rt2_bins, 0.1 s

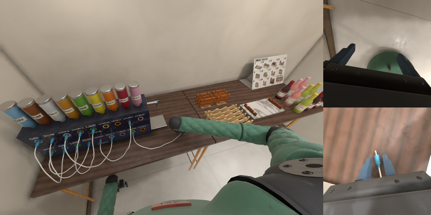R 577 -321 834, 21 -45 -87, -91 -41 0, 30. L 439 243 429, 0 0 -100, 0 -100 0, 110. Base. Camera 135 -25 1609, 66 -19 -72, -28 -96 0

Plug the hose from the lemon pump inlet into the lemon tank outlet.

0 128 129 126 128 128 128 186 128 128 128 128 128 128 0 128 128 128
